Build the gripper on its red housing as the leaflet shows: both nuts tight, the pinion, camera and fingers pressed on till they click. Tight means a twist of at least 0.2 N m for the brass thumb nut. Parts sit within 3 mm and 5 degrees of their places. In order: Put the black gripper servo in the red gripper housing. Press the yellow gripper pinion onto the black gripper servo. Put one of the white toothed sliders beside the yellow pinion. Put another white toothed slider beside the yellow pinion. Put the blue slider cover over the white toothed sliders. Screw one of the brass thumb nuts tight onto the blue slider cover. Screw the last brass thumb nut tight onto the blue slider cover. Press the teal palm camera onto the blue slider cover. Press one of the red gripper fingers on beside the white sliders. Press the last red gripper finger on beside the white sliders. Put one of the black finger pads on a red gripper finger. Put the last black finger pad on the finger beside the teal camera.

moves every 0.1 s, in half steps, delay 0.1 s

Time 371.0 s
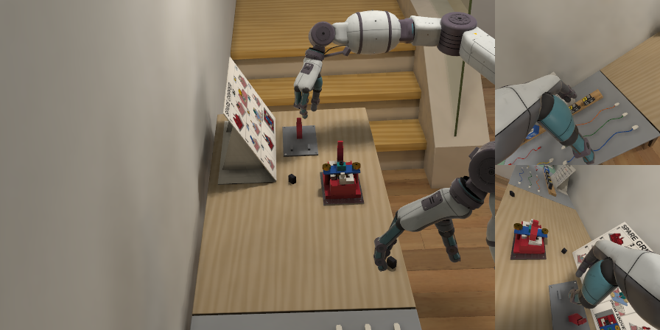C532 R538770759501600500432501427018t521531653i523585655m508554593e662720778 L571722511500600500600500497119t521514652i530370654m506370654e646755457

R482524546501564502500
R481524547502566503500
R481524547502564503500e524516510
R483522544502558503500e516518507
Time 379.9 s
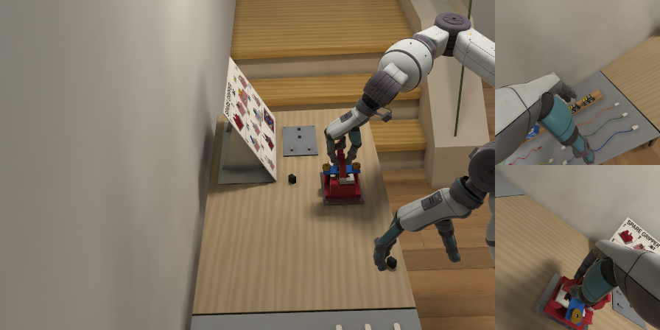C532 R556775685500600501400500501004t522540653i524573655m508555579e656718775 L571722511500600500600500497119t521514652i530370654m506370654e646755457

hold
hold
Rt501517495i503483494
R500500500t500506498i501494498
Rt500499500i500501500
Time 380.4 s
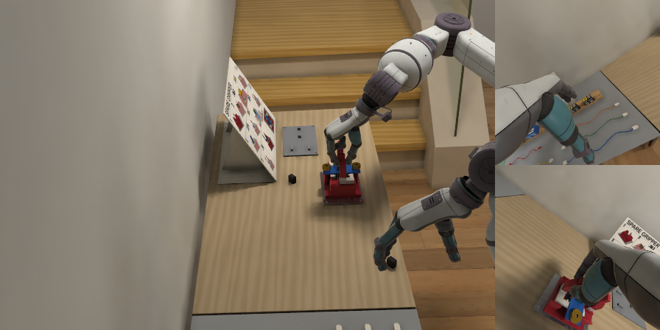C532 R556775685500600501400500501005t522539653i524573655m508555579e656718775 L571722511500600500600500497119t521514652i530370654m506370654e646755457

hold
hold
Rt500499500i500501500
Rt500497500i499502500
Rt500496500i499504500
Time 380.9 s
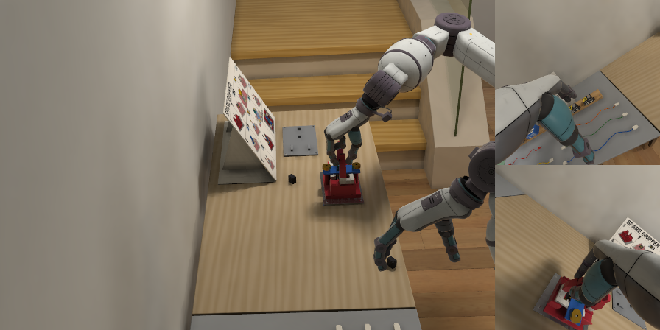C532 R556775685500600501400500501008t522537653i524576655m508555579e656718775 L571722511500600500600500497119t521514652i530370654m506370654e646755457

hold
Rt500499500i499504500m500500502
Rt500501500i500502500m500500505
R500494500m500499505
